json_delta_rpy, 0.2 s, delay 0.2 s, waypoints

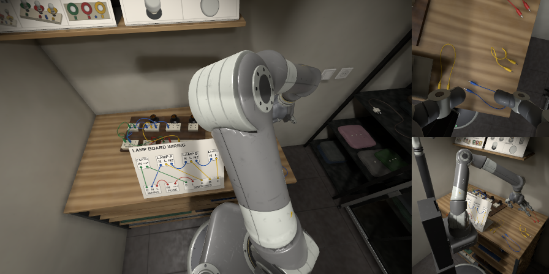R 558 36 285, 16 10 -98, 54 -84 0, 41, tips 0 -34 159, 30 125 156, 0 30 161, -30 124 157. Base. Head 16 55. Camera 9 176 876, 55 16 -82, 27 -96 0

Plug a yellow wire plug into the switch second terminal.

{"arm": {"position": {"x": -73.9, "y": -3.0, "z": -75.5}, "rotation": {"roll": -3.7, "pitch": 5.5, "yaw": -12.7}, "grip": 0.17, "thumb": {"thumb_x": 0.0, "thumb_y": 6.1, "thumb_z": -0.8}, "index": {"index_x": 0.0, "index_y": 0.9, "index_z": -0.5}, "middle": {"middle_x": 0.0, "middle_y": -10.2, "middle_z": -0.3}, "ring": {"ring_x": 0.0, "ring_y": -0.1, "ring_z": 0.4}}, "base": {"forward": -0.2, "left": 0.0, "turn_left": 0.1}, "head": {"pan": -0.1, "tilt": 0.0}}
